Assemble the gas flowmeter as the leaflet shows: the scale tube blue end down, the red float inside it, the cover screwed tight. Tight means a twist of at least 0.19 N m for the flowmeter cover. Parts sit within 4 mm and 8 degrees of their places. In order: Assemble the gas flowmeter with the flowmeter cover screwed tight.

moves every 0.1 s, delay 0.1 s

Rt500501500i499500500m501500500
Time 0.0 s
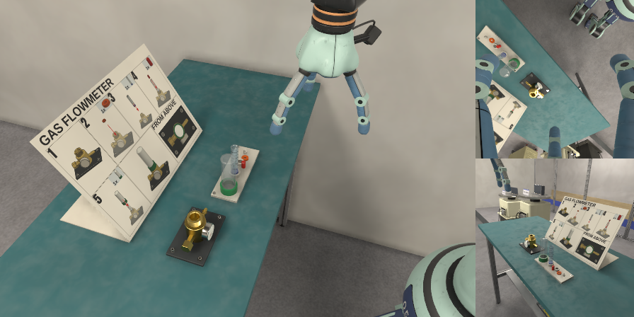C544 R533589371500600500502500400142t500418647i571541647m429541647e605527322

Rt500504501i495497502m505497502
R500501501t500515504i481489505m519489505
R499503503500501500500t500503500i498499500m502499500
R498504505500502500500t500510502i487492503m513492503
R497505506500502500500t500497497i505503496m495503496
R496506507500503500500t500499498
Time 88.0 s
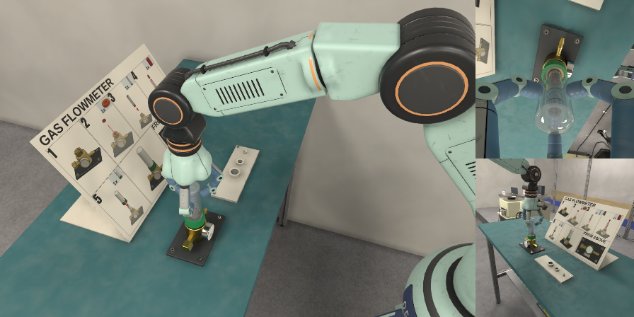C544 R476641366500600500582500443031t500476632i520512632m480512632e554550341

R500499500500518500500
R500499500500517500500
R500499500500517500500
R500499500500517500500
R500499500500517500500
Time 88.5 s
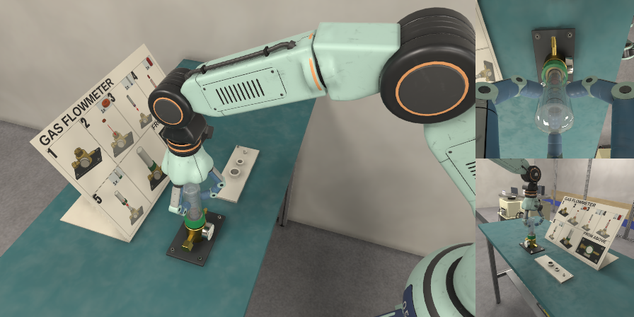C544 R476641366500600500560501420031t500476632i521511632m480512632e555550341

R500499500500517500500
R500499500500517500500
R500499500500517500500
R500499500500517500500
R500499500499517500500
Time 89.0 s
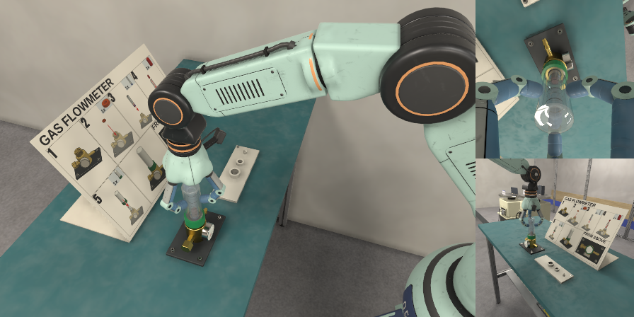C544 R476641366500600501531501405031t500476632i521511632m480512632e555550341

R500499500499517500500
R500499500500517500500
R500499500500517500500
R500499500500517500500i492497496m505495497
R500499500500517500500
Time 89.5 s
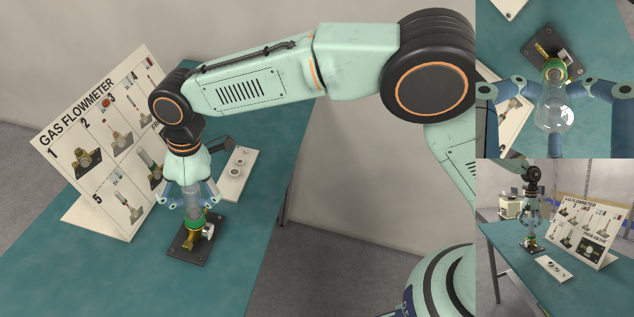C544 R476641366500600500499500400031t500476632i521511632m480512632e554550341

R500499500500517500500
R500500500500518500500
R500500500500517500500
R500499500500517500500
R499499500500517500500
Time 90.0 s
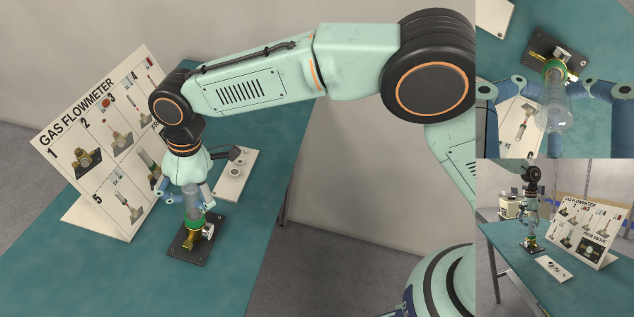C544 R476641366500600500466500406031t500476632i520512632m479511632e554550341

R499499500500517500500t500502498i495497497m504497498
R500499500500516500500t500503498
R500500500500510500500i494497497m505497498
Rt500504498m505497497
hold
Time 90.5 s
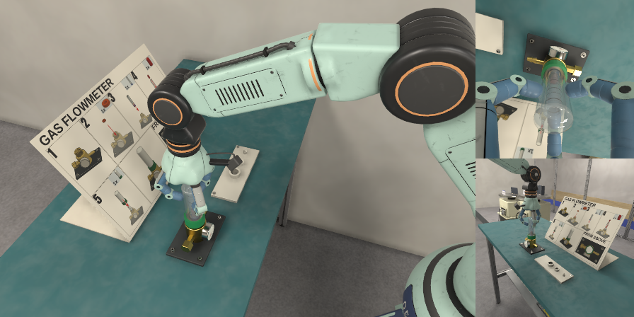C544 R476641366500600501444500417032t500475632i520511632m480511632e554550341

Rm506496497
R500499501499501500500t500505498i493497496
R500499501499508500500
R500499500500515500500
R500499500500517500500t500504498
R500499500500518500500
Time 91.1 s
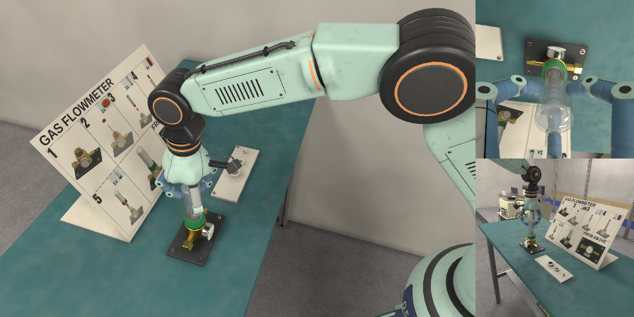C544 R476641366500600500433500426031t500476632i520511632m480511632e554550341

R500499500500519500500
R500499500500518500500
R500499500500518500500
R500499500500519500500t500502499i495498498m503497498
R500499500500518500500
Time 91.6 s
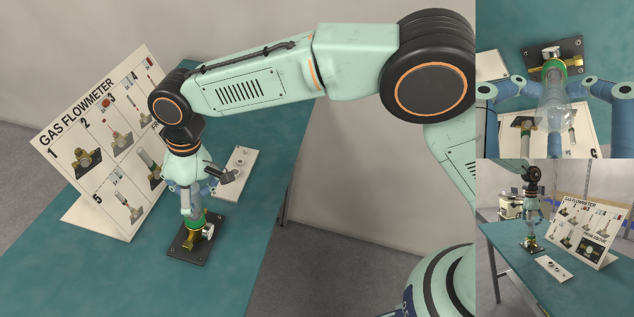C544 R476641366500600500411500454031t500475632i520511632m480511632e554550341

R500499500500518500500
R500500500500518500500
R500500500500518500500
R500499500500518500500
R500499500500518500500
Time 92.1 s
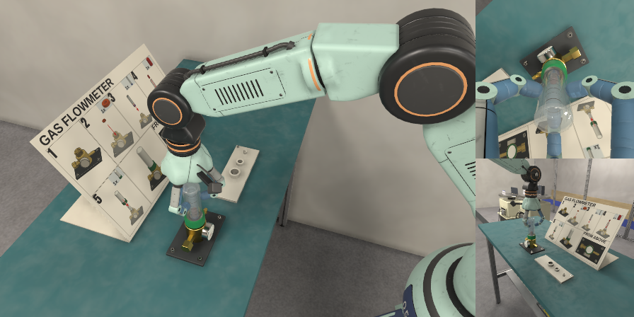C544 R476641366500600500401500487032t500475632i520511633m479511632e554550341

R500500500500518500500
R500500500500518500500
R500499500500518500500
R500499500500518500500
R500500500500518500500
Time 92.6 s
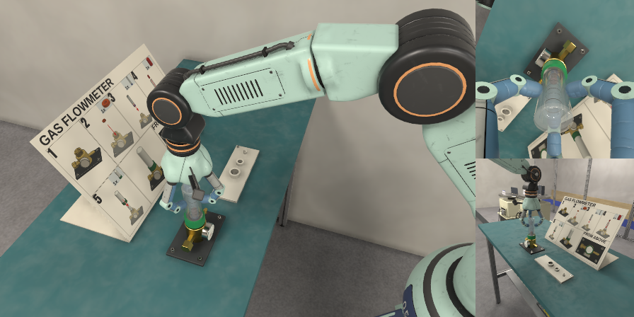C544 R476641366500600500402500522032t500475632i520511633m479511632e554550341

R500500500500518500500
R500499500500518501500
R500500500500518501500
R500500500500518500500
R500500500499518500500
